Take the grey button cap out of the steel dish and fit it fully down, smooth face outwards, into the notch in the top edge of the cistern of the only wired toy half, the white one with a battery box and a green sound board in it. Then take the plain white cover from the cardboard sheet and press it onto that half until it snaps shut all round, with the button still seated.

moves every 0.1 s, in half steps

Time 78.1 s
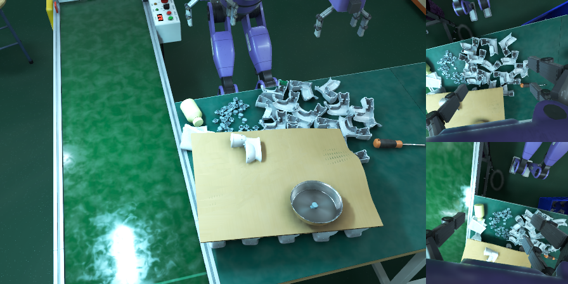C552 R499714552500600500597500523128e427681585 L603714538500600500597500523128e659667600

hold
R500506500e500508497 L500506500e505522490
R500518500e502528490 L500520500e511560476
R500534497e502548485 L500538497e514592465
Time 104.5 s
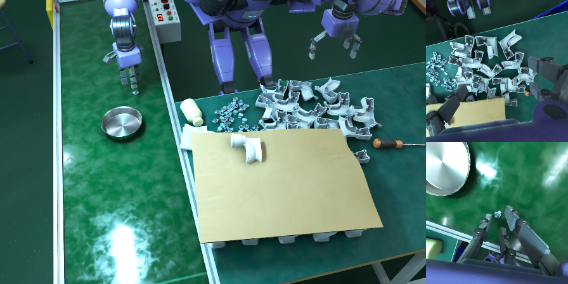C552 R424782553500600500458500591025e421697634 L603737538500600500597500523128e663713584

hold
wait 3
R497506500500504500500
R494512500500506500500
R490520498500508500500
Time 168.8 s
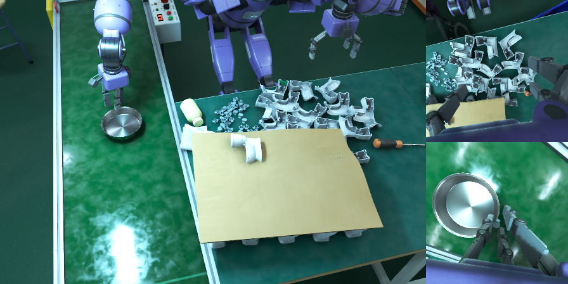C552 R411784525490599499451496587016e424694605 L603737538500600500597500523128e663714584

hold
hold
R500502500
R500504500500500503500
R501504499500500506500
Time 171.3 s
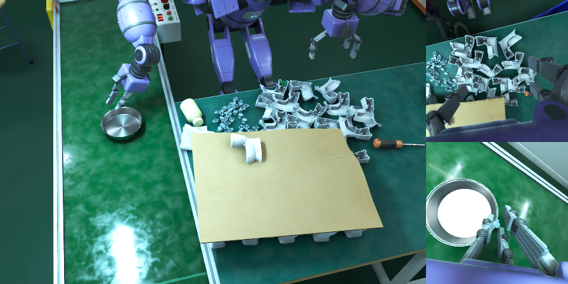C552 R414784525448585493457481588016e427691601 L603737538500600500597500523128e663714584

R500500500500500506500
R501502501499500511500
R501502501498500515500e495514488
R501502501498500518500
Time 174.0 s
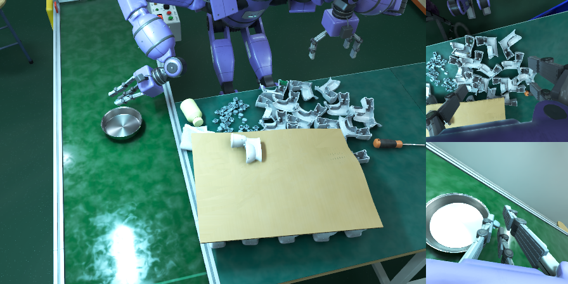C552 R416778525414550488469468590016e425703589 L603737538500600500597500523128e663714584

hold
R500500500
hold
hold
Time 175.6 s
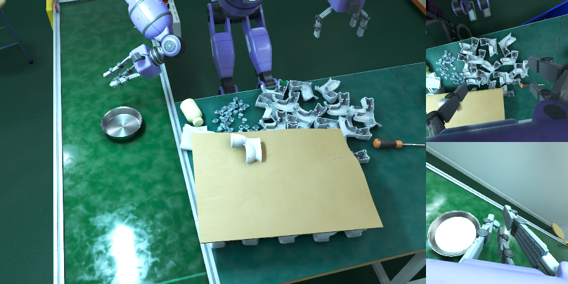C552 R416755525414550488469468590016e423685592 L603714538501600500597499523128e660691587

R500462500e496474504 L500462500e497460506
R500464500e494476503 L500464500e497464506
R499460499e494474503 L499460499e497460506
R499456499e496472504 L499456499e497456506
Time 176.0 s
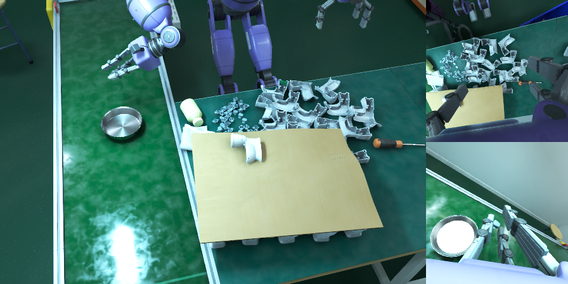C552 R416746525414550488469468590016e422679593 L603705538501600499597499523128e659682588

R500460500e496472504 L500458500e497460506
R500458500e496472504 L500458500e497460506
R500456500e496472504 L500456500e497458506
R501460499e494476503 L500460500e498460507
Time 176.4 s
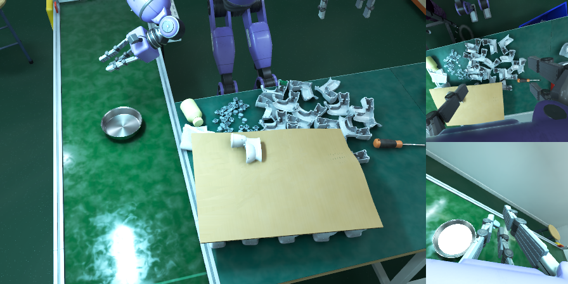C552 R415736525414550488469469590016e421673594 L603696538501600499597499523128e658673589

R500462500e494478503 L500462500e498460507
R500462500497500500500e494478505 L500460500e497462506
R500458500e493478504 L500460500e497462506
R499456501e493478504 L500456500e497458506
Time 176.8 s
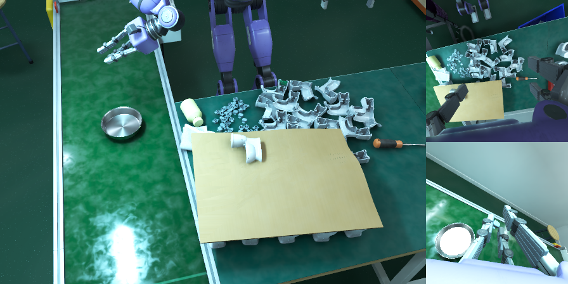C552 R416728525414550488469469590016e419668595 L603687538501600499597499523128e657664590

R500456500e494480503 L500456500e495456507
R500460500e494484503 L500460500e497458508
R500464500e494488503 L500464500e495462507
R500466500501500501500e494490503 L499466499e495464507
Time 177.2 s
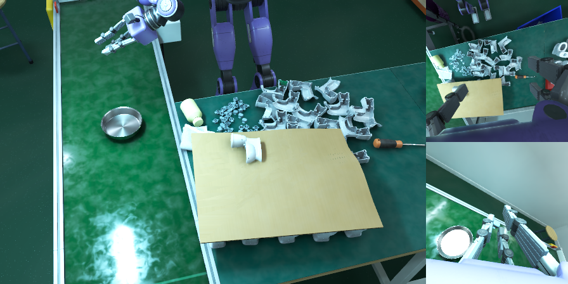C552 R416719525415550488469470590016e418664596 L603678538501600499597499523128e656655592

R500474500e494496500 L499474499e497470508
R500484500e494504500 L501484499e500476508
R500494500501500499500 L501496499501500501500e501486507
R501504501 L501506499e500502500
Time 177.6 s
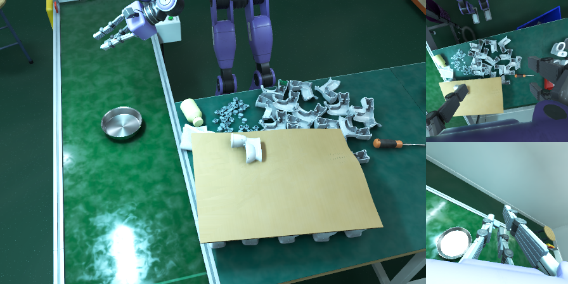C552 R415715525414550488469469590016e417664596 L603674538500600500597500523128e655650593

R500502500
hold
hold
R510502502509494498500
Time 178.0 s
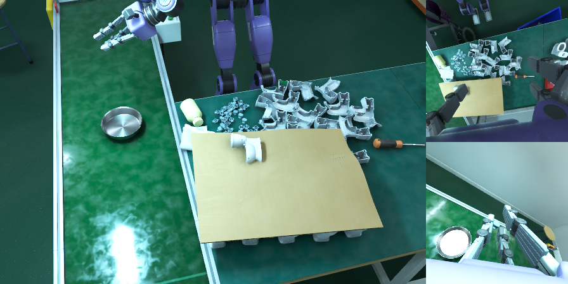C552 R415715525415551488469468590016e417664596 L604675538500600500597500523128e655650593

R525506504522488494500
R545512505537478488500
R559518508549470482500
R566522510555466480500e509512481
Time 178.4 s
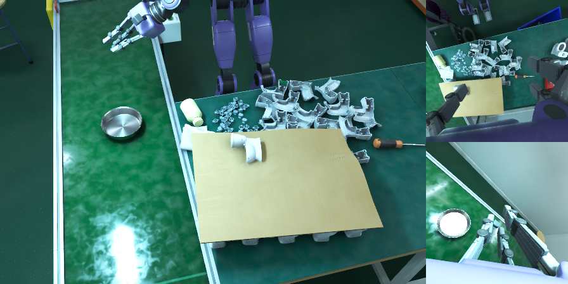C552 R424718527421560490453450573016e418666595 L604675538500600500597500523128e655650593

R569522510559464479500e513504472
R569522510559462479500e516498470
R569520510556460478500e517498471
R570524512552456477500e511500479
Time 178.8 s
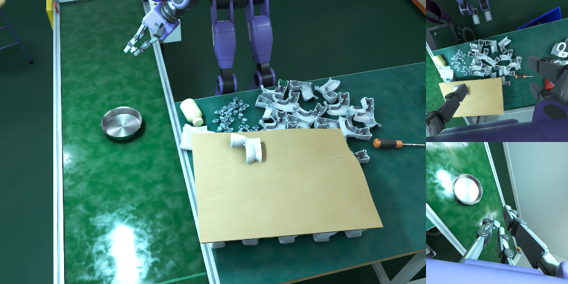C552 R439724529433574499429436529016e421667588 L604675538500600500597500523128e655651593

R569520510544450474500e509502486
R569522510539448472500e503504492
R569522510538446471500e505506493 Le500498500
R570522512538444471500
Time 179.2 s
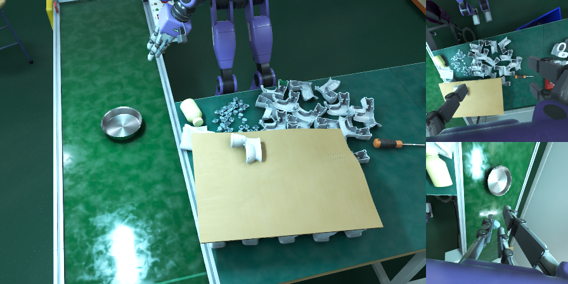C552 R455729532449586501416451479016e423668586 L604676538500600501597499523128e655651592

R570518509534444469500
R570528512531440472500
R569520507524438473500
R570520509515436472500
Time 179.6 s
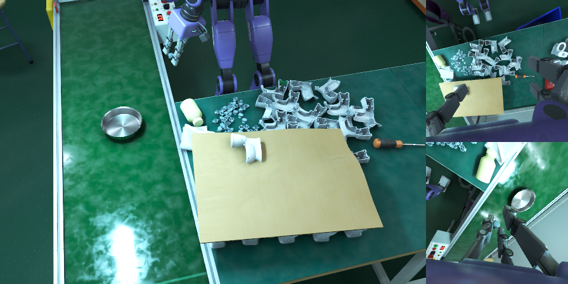C552 R470733534467594503428478434016e424671583 L603675538500600500597500523128e655650593

R569522510510434472500
R569522510507432472500
R572522510507432472500
R573524512507434475500
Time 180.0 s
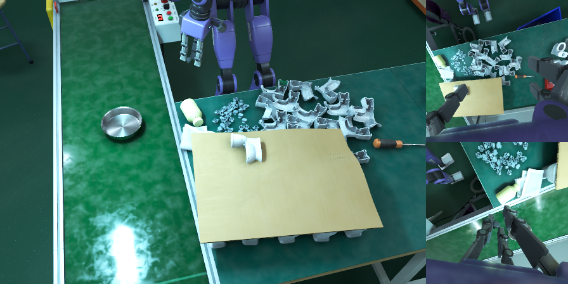C552 R486738536487599498467494406016e424673584 L603675538500600500597500523128e655650593

R577526513504434480500
R583532516496434490500
R590536521490434501500
R592540524484436506500
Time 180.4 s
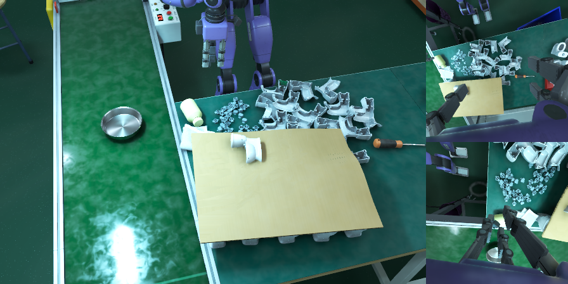C552 R504745540497600494517494402016e429683578 L603675538500600500597500523128e655650593

R595540524483436508500
R595542524483436508500
R595542524484438509500
R597540526485438513500
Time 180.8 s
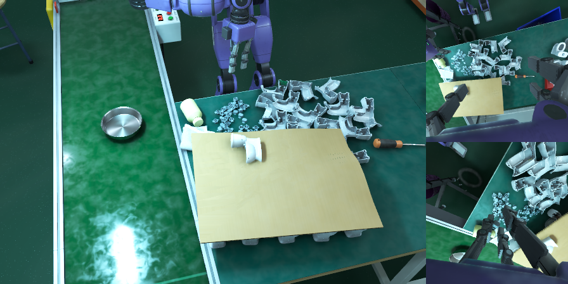C552 R525754545497598479561485422016e443698567 L603675538500600500597500523128e655650593

R597540526486438518500
R595542527488440522500
R594542525489442526500e624516446
R595540527490442531500e640480440
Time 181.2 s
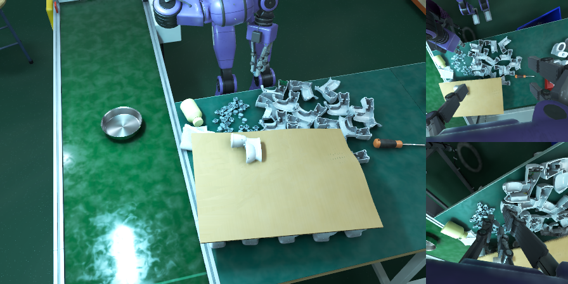C552 R546764551492594467591493459016e467706556 L603675538500600500597500523128e655650593

R595538524489444532500e653456445
R592538524490446531500e650462463
R584538524492448529500e640474481
R564530520495460521500e608476491
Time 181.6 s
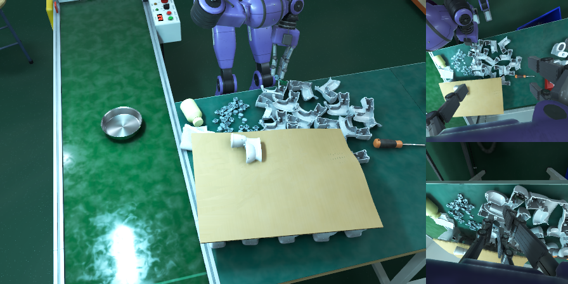C552 R564771555487589456599512495016e500699547 L604675538500600500597500523128e655650593

R541516512497474514500e568482497
R518506505500486506500e528492501
hold
R500500500
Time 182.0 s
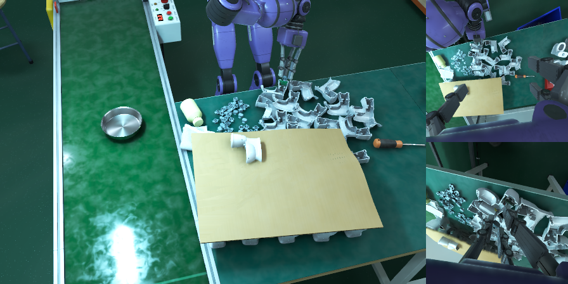C552 R571774557487586451597522512016e510697547 L604675538500600500597500523128e655650593

hold
hold
hold
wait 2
R501504507
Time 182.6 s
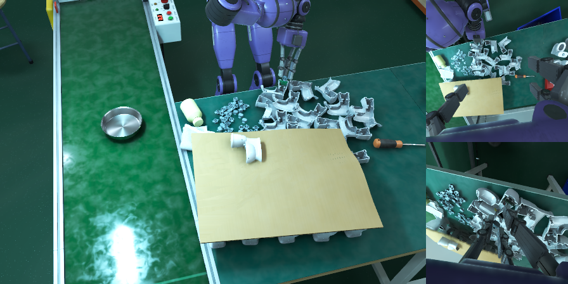C552 R571774558487587452597521512016e509697547 L604675538500600500597500523128e655650593

R504508516
R507514529
R510518537500502500500e534508507
R510520540e542498508
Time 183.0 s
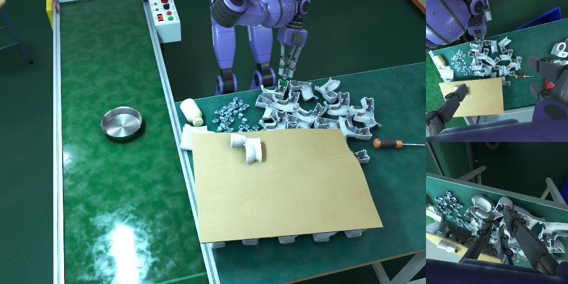C552 R573777563487587452597521511016e514699548 L603675538500600500597500523128e655650593

R507522534e535504509
R504522526
R504520516
R500514506
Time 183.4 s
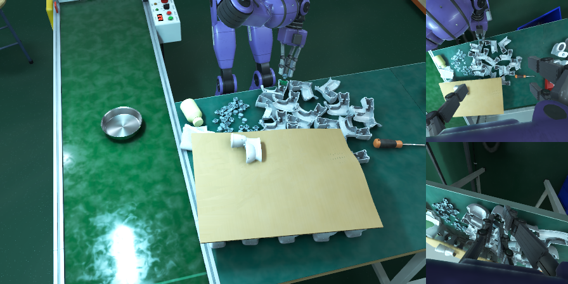C552 R574782569486586452597521511016e519701550 L603675538500600500597500523128e655650593

R500510503
hold
hold
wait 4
R500504500
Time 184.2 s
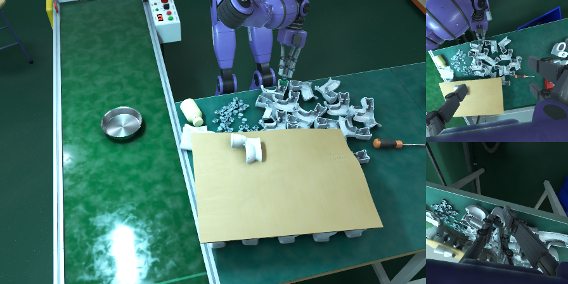C552 R574783569486587452597521511016e519702550 L604675538500600500597500523128e655650593

R499508501
R500508503
R501508501
R500506497
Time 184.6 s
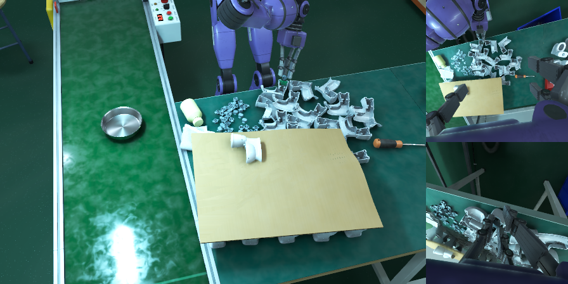C552 R574785570486587452597521511016e519703551 L604675538500600500597500523128e655650593

R499504496
R499504496
hold
R500504497
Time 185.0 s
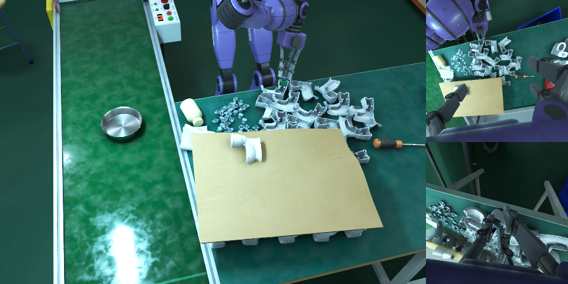C552 R574785569486587452597521511016e519703551 L604675538500600500597500523128e655650593

R500504497
R499504499
R499504499
R500506500
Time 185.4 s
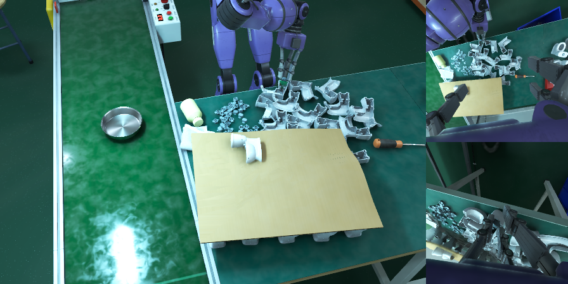C552 R574786569486587452597521511016e519703551 L604675538500600500597500523128e655650593

hold
R499504501
hold
R500502500
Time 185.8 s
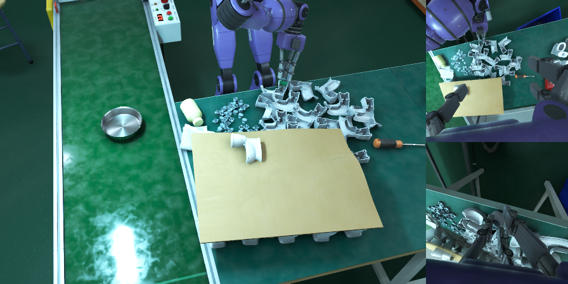C552 R574787569486587452597521511016e519704551 L604675538500600500597500523128e655650593

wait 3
R500500500500500500510
R500500500500500500509
hold
hold
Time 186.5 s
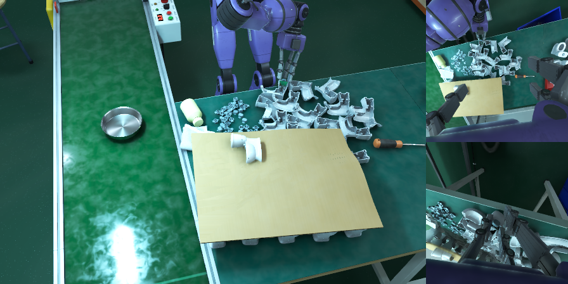C552 R574787568486587452597521511025e519704551 L604675538500600500597500523128e655650593

hold
hold
R500496500
R500490500
R500480500
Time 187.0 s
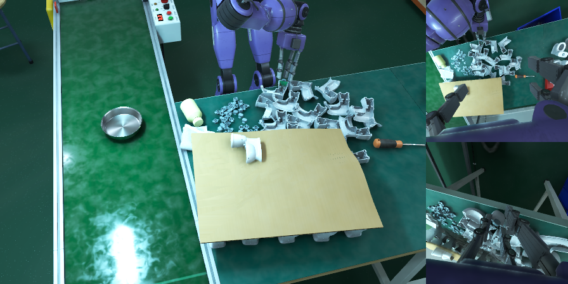C552 R574786569486587452597521511025e519703551 L604675538500600500597500523128e655650593

R500470497
R500468497
R500476497
R499486499
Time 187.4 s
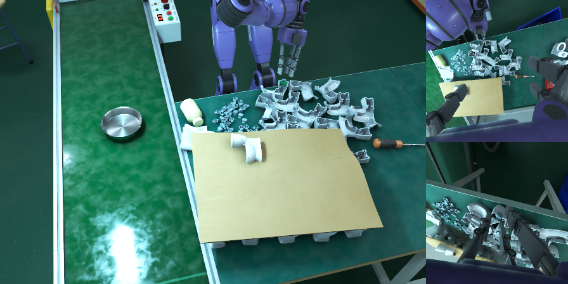C552 R574780568487587452597521511025e518700549 L604675538500600500597500523128e655650593

hold
hold
hold
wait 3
R509486495
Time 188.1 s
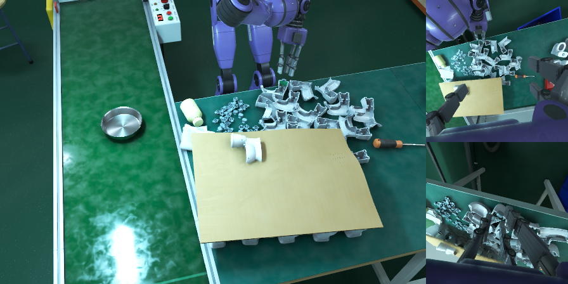C552 R574780568486587452597521511025e518699549 L604675538500600500597500523128e655650593

R515468489
R518448481500506497500e512448489 L500500500
R512440478500516492500e503438486
R491446478501532483500
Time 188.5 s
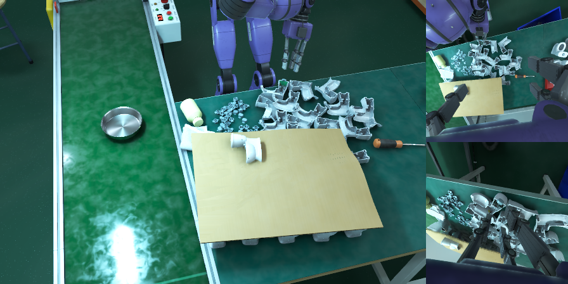C552 R577770564486587452598518505025e520690547 L604675538500600500597500523128e655650593

R465462483503546476500
R445472485503556470500
R440478487503562468500
R438480489503564468500
